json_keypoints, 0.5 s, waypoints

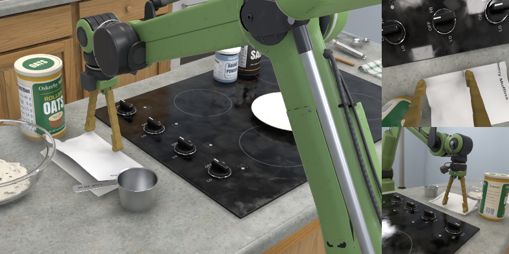R 837 -43 26, 0 -1 -100, -100 -1 0, 96. Camera -144 594 732, 63 -59 -50, -66 -75 5
{"arm": {"points": [836.1, -42.7, 146.2, 894.7, -42.6, 26.4, 778.7, -44.2, 25.9]}}

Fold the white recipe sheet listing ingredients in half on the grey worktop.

{"arm": {"points": [811.1, -33.4, 201.9, 869.8, -33.3, 82.2, 753.8, -34.8, 81.6]}}
